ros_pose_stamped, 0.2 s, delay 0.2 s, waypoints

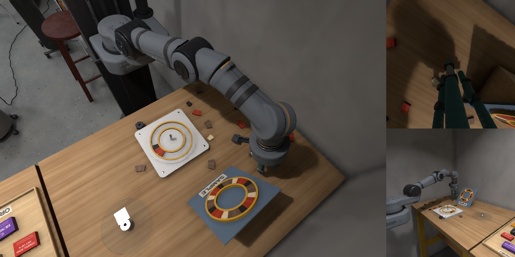R 778 167 39, 20 21 -96, 95 -26 15, 36. Base. Camera 785 -159 681, -37 28 -89, 57 82 2
pose: {position: {x: 0.7777, y: 0.1670, z: 0.0386}, orientation: {x: -0.782, y: -0.606, z: -0.146, w: 0.019}}
gripper: {position: 0.0364}
base: {forward: 0.0000, left: 0.0000, turn_left: 0.000}

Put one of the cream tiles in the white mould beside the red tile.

pose: {position: {x: 0.7782, y: 0.1668, z: 0.0376}, orientation: {x: -0.782, y: -0.606, z: -0.146, w: 0.019}}
base: {forward: 0.0000, left: -0.0006, turn_left: 0.000}
